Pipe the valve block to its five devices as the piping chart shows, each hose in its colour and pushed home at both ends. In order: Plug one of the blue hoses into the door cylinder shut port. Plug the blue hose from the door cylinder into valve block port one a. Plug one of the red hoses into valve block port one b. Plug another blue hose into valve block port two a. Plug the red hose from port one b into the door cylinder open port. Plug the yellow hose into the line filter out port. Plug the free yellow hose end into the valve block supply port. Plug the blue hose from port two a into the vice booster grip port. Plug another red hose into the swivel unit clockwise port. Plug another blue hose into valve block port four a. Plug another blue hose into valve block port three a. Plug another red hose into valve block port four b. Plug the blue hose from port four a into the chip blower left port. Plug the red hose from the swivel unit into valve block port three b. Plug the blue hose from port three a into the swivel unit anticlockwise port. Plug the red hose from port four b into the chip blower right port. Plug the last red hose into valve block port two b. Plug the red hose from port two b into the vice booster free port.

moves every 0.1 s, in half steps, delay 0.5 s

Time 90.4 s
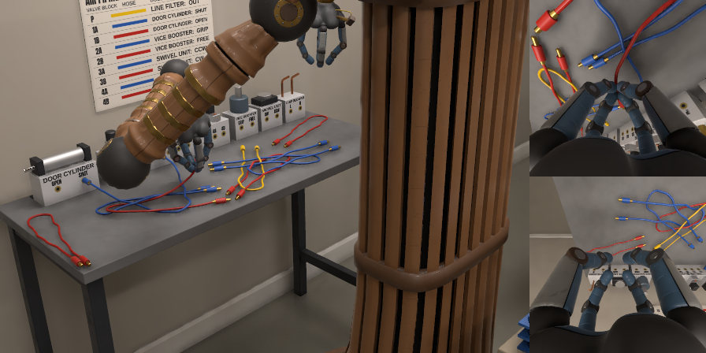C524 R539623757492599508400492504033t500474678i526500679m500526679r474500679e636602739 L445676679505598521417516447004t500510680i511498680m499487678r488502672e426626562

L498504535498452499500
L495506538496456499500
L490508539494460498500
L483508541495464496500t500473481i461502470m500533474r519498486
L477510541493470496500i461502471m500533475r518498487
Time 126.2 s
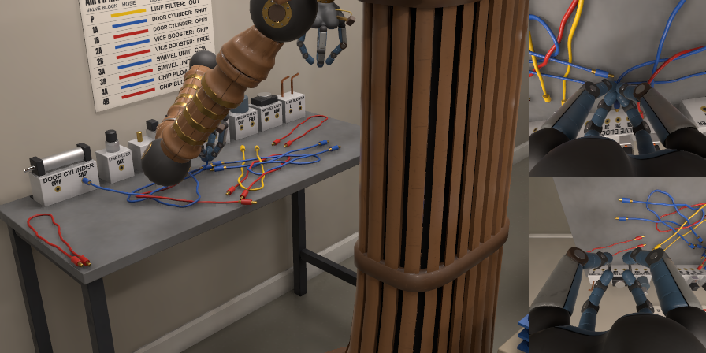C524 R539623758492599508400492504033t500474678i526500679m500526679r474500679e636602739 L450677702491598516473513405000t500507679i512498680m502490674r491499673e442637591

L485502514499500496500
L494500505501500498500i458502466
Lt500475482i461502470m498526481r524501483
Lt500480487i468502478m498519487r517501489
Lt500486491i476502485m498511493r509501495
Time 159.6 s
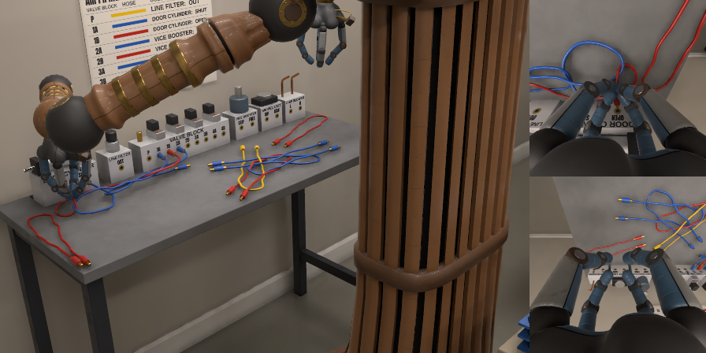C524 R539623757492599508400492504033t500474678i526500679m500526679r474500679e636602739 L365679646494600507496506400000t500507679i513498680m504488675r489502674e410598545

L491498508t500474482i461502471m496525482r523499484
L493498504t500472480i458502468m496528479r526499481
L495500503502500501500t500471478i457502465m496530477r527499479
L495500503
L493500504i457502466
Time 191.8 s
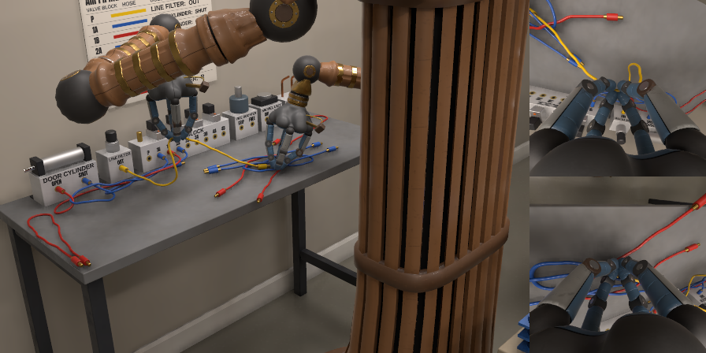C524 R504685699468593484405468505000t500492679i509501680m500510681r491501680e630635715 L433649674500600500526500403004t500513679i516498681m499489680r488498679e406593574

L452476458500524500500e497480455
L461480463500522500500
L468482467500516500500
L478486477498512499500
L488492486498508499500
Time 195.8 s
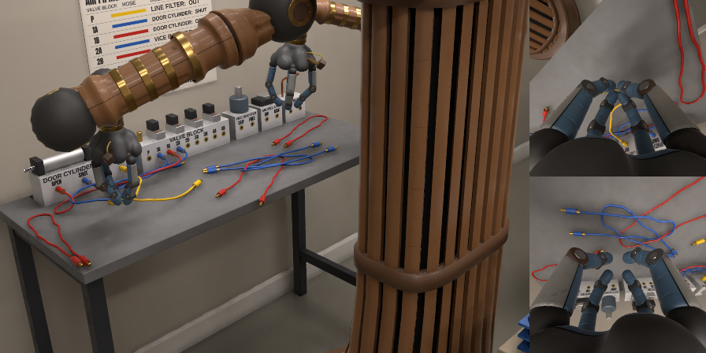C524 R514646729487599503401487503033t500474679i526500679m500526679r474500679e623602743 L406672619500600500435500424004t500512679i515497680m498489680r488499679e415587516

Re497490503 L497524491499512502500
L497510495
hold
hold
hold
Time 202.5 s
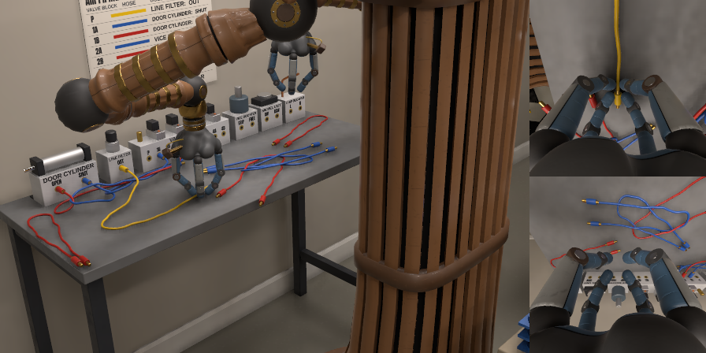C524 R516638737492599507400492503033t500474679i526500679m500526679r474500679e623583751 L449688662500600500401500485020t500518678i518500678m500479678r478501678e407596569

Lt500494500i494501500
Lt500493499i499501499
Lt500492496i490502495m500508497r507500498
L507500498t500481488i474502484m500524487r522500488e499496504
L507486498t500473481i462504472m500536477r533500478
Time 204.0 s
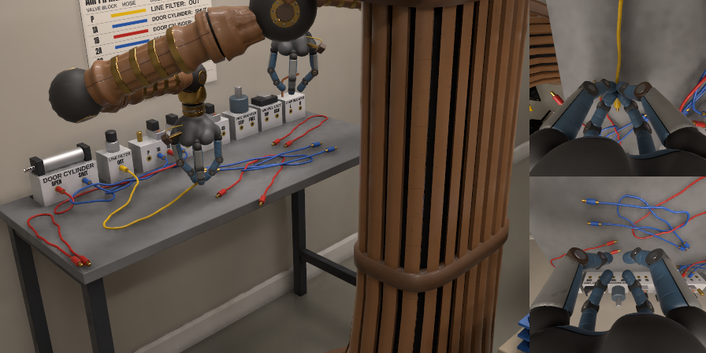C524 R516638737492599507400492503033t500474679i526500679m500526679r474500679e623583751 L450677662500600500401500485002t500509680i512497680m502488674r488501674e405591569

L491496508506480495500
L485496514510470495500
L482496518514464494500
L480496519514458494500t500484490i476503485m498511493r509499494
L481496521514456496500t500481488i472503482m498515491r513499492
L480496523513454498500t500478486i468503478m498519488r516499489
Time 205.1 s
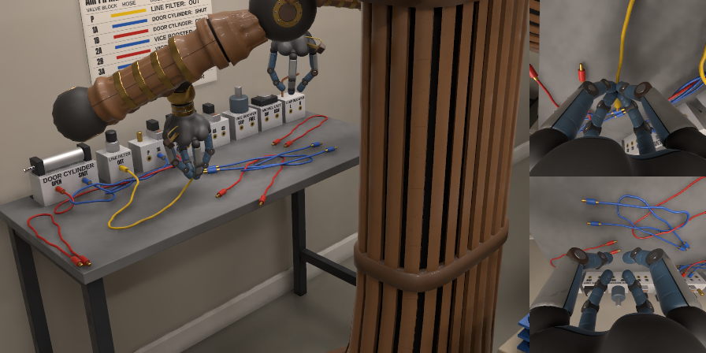C524 R516638737492599507400492503033t500474679i526500679m500526679r474500679e623583751 L445676668503599513414510449002t500509680i512497680m503488674r489501673e408600561

L479500527499454502500i459503467m497528479r525499480
L475500528498456501500
L474502530496458499500
L472504531493462496500
L469506534491470495500
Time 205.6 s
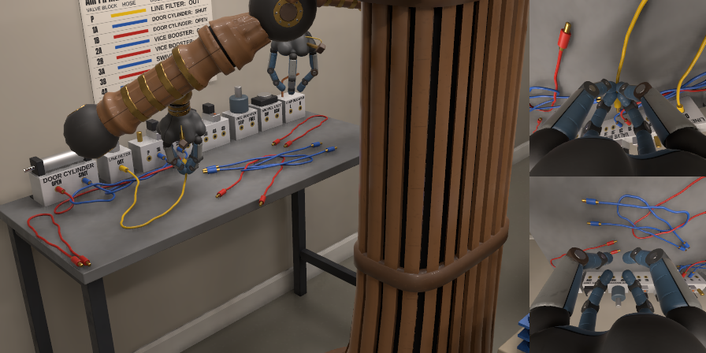C524 R516638737492599507400492503033t500474679i526500679m500526679r474500679e623583751 L438676676496598521445516418001t500508679i512497680m503488674r489501673e413608560

L464508537491478495500e499490558
L464510537492486493500t500474481i462502471m497525482r522499483e497484558
L466510536492492493500t500471479i458502467m497528479r525499480e500484554
L474506530495498494500e501486546
L482504520497500497500t500476483i465502474m497522485r519499486
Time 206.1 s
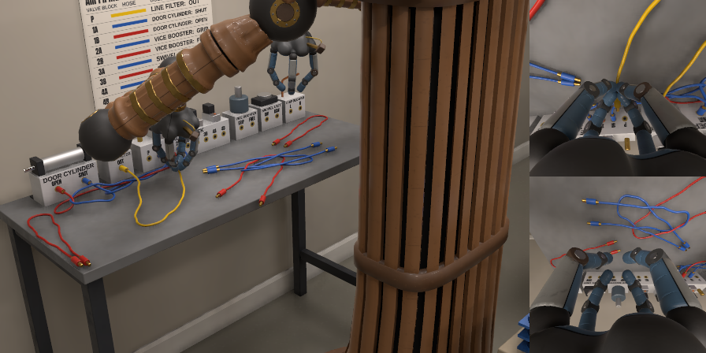C524 R516638737492599508400492503033t500474679i526500679m500526679r474500679e623583751 L431677684490599514483512402000t500508679i512498680m503488674r489501673e416613572

L489502507t500482488i472502482m497515491r512499492
L498498501t500485492i478502487m497509495r507499496
L500498500502500501500t500485491
Lt500482489i473502483m497513492r511499493
Lt500479487i469503479m497518489r515499490
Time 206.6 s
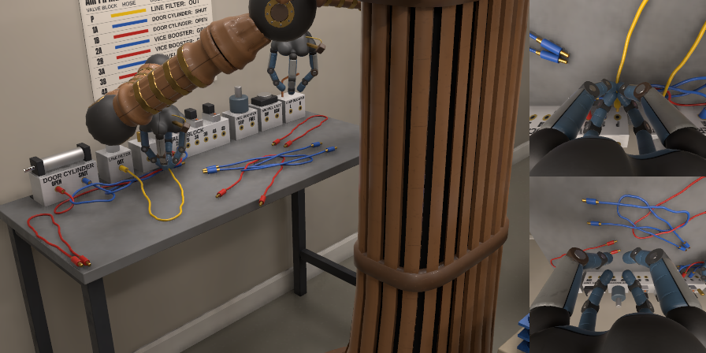C524 R516638737492599507400492503033t500474679i526500679m500526679r474500679e623583751 L422680694496600504496504400000t500508679i512498680m503488674r489501673e416610586

Lt500477484i465503475m497521486r519499487
L499498498t500473481i460503470m497526481r523499483
L493492502497500497500t500470478i457502466m497529478r527499480
L488488507493500494500
L486490511493500494500r526499480
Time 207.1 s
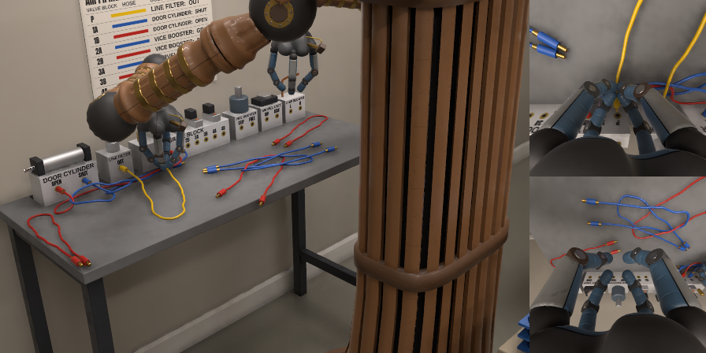C524 R516638737492599507400492503033t500474679i526500679m500526679r474500679e623583751 L421680695496600504496503400001t500508680i512497680m503488675r489501674e416609588

L491494510495500494500t500473481i461502470m496526481r523499483
L491498508t500471479i458502466m496529478r526499480
L492502506
L494504507
L494504507
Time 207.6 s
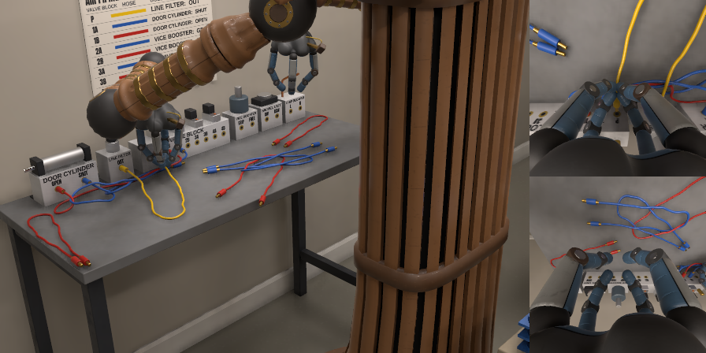C524 R516638737492599507400492503033t500474679i526500679m500526679r474500679e623583751 L419679696498600501496501400000t500508680i512498680m504488674r490501674e416608591

L492504506
L492504506
L494502507
L496500505
L496496505
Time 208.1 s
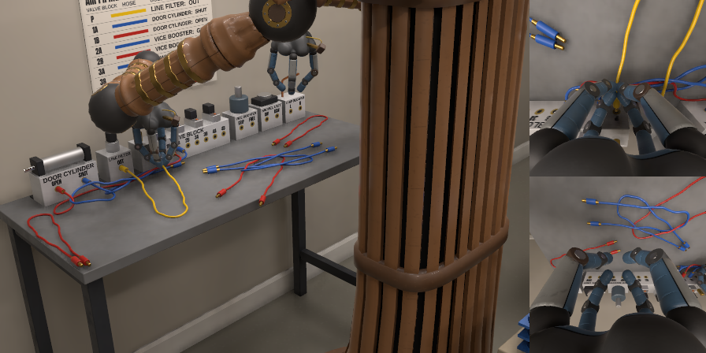C524 R516638737492599507400492503033t500474679i526500679m500526679r474500679e623583751 L417679698501600499496499400000t500508680i512498680m504488674r490501674e416606594

L496496505
L496496505
hold
hold
L503496497
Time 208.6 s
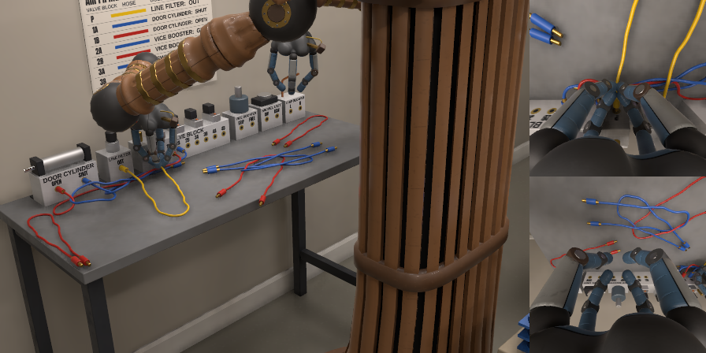C524 R516638737492599507400492503033t500474679i526500679m500526679r474500679e623583751 L416680699501600498496498400000t500508680i512498680m504488674r490501674e417606596

L509496490
L515498484
L516498482
L513500483
L510500488
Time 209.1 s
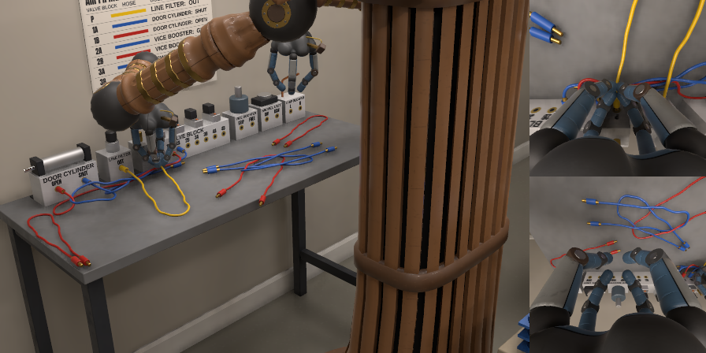C524 R516638737492599507400492503033t500474679i526500679m500526679r474500679e623583751 L415680700501600498496498400000t500508680i512498680m504488674r490501674e417606597

L504500493t500473481i460502470m496526481r523499483e498496501
Lt500478486i468502478m496519488r516499489
L501498496t500484491i476502485m496511494r509499495
Lt500485491i477502486m496510494r507499495
Li476503486r508500495
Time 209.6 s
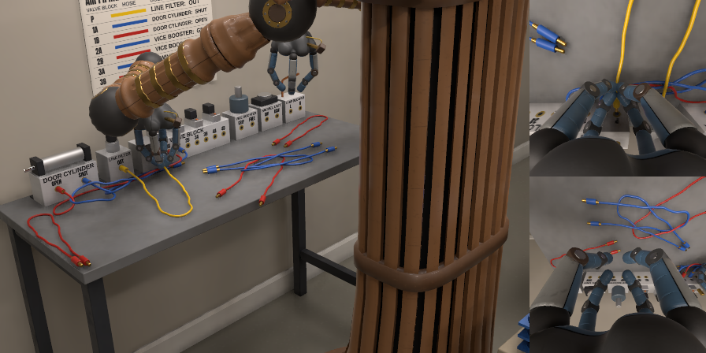C524 R516638737492599507400492503033t500474679i526500679m500526679r474500679e623583751 L419680697501600499496499400000t500508680i512498680m504488674r490501674e417608593

Lm496511494
hold
hold
hold
L496494501
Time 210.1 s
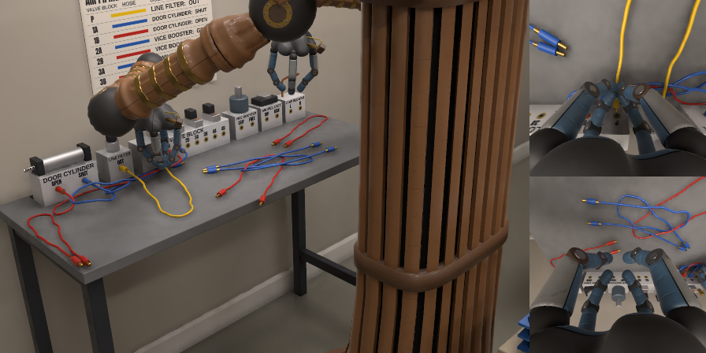C524 R516638737492599507400492503033t500474679i526500679m500526679r474500679e623584751 L419680696501600499496499400001t500508680i512497681m504488675r489500674e416608592

L493490504
L492490506
L494494507
L494498505
L494502505
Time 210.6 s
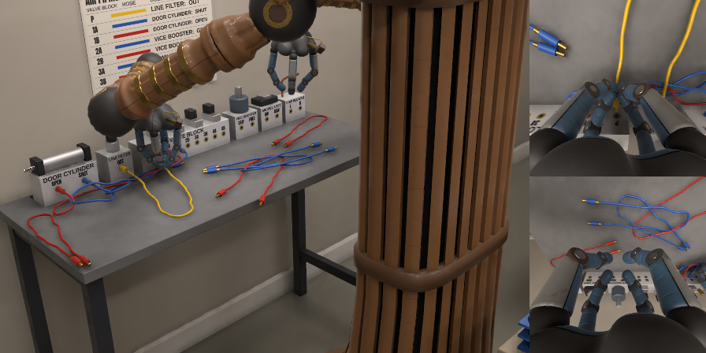C524 R516638737492599507400492503033t500474679i526500679m500526679r474500679e623583751 L419680696501600499496499400001t500508680i513497681m504488675r489500674e416608592

L494506505t500481489i472502482m496515491r512500493
L494506505t500479486i468502478m496518488r516500490
L494504505t500476484i464502475m496522485r519500487
L494504505t500473482i461502471m496525482r523500484
L494502505t500471479i458502467m496528479r526500481
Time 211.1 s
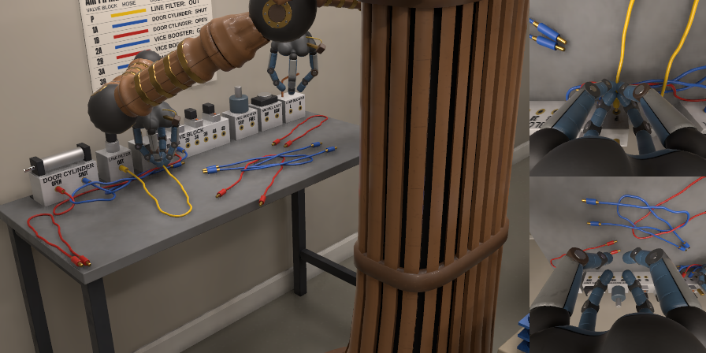C524 R516638737492599507400492503033t500474679i526500679m500526679r474500679e623583751 L417679697501600499496499400001t500508680i513498681m504488675r489500674e416606594

L494496505t500470478i456502465m496530477r527500479
L496494507
L498494508
L498494506
hold
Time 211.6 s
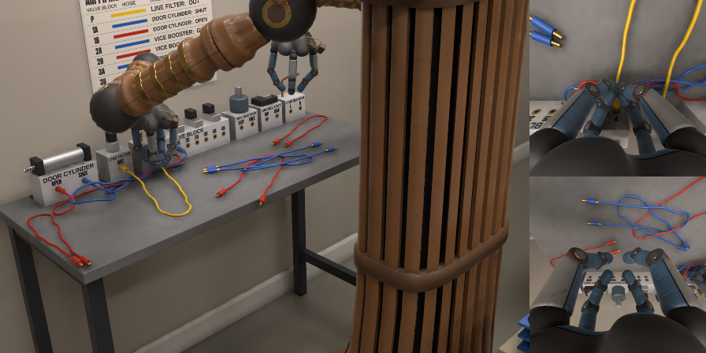C524 R516638737492599507400492503033t500474679i526500679m500526679r474500679e623583751 L416680699501600499496499400000t500508680i512498681m504488675r489500674e417606595

Lr527499479
hold
hold
L499494504510500509500
L501492504516500515500
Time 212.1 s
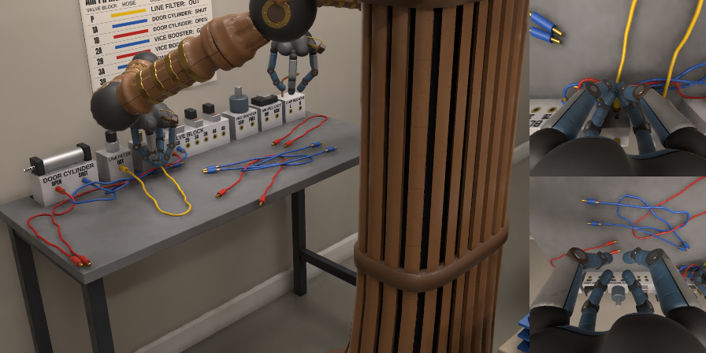C524 R516638737492599507400492503033t500474679i526500679m500526679r474500679e623584751 L415680700501600498496498400000t500508680i512498681m504488675r490501674e417606597

L498492506514500510500
L495492509
L493494510506500502500
L492494512
L490494512503498503500
L490492512
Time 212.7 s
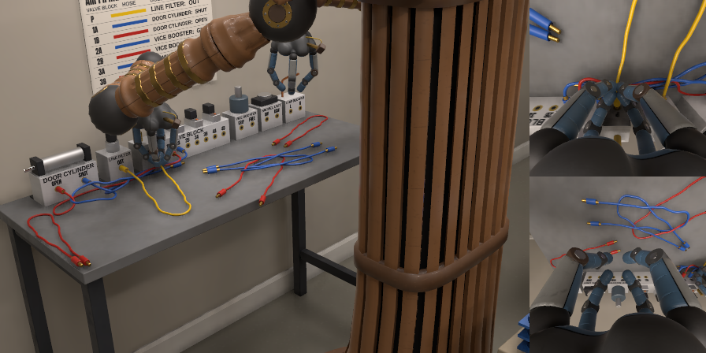C524 R516638737492599507400492503033t500474679i526500679m500526679r474500679e623584751 L416679700495600504496504400000t500508680i512498681m504488675r490501674e416607593

L488492513
L487494515
L490494512
hold
hold
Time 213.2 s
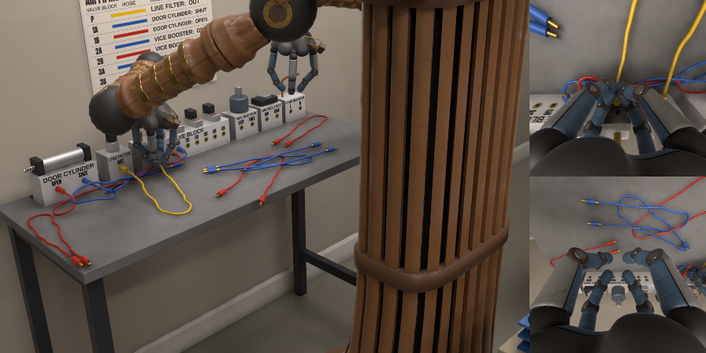C524 R516638737492599508400492503033t500474679i526500679m500526679r474500679e623584751 L415679701495600505496505400000t500508680i512498681m504489675r490501674e416607593

hold
L497492503t500473481i461502469m496525481r523498482e496494499
L502494499t500494493i481502484m496510492r509498493
L502494499t500511497i505502495m496492501r491499502
L502490499t500516500i515501499m496485504r484499505
L509472492501500498500t500517501i515500500m496483506
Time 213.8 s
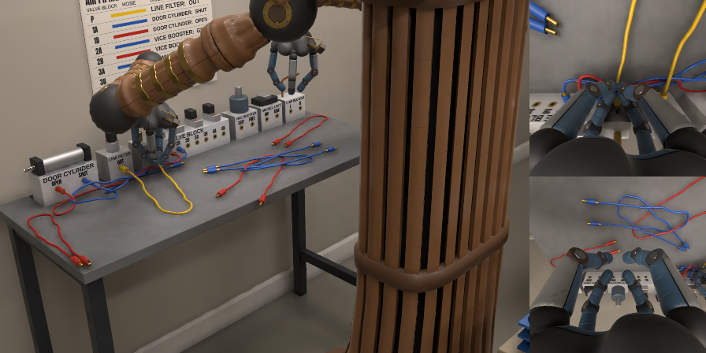C524 R516638737492599507400492503033t500474679i526500679m500526679r474500679e623584751 L414679702495600505496504400000t500508680i512498681m504489675r490502674e417607594

L513454483499500498500t500513501i513497501m497484505r490499504
L526444464493506494500t500505499i506498500m498492502r497499501
L535446446490512491500t500499499i500499500m500499500e485480481
L530458442492518493500t500497500i497500500m501503499
L520470448495524496500
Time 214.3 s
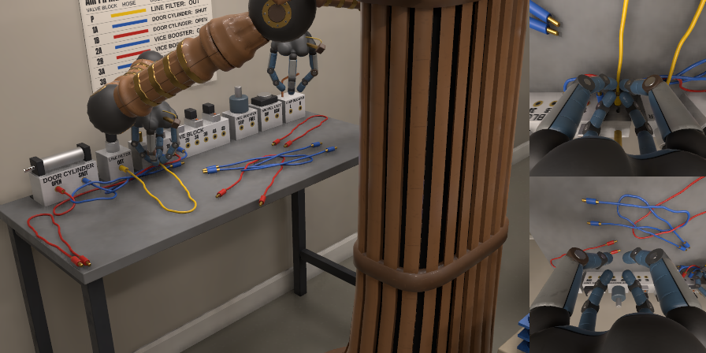C524 R516638737492599507400492503033t500474679i526500679m500526679r474500679e623583751 L415678702494600506496506400021t500521679i521503678m502481676r479501677e416607593

L512478460497522497500
L504486472497516497500
L503494484m500501500
hold
L502498499500500500500
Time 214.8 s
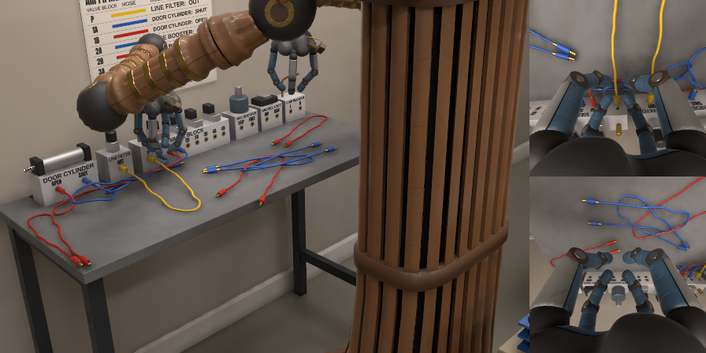C524 R516638737492599507400492503033t500474679i526500679m500526679r474500679e623583751 L422665690499600501485501401036t500527678i527500678m500472679r474500679e412603587

hold
Lt500503500i504500500m500497500r496500500
L502498494498504499500t500509500i509500500m500491500r491500500
L500498492499508498500t500514500i514500500m500486500r486500500
L501496490497514495500t500516500i517500500m500483500r483500500
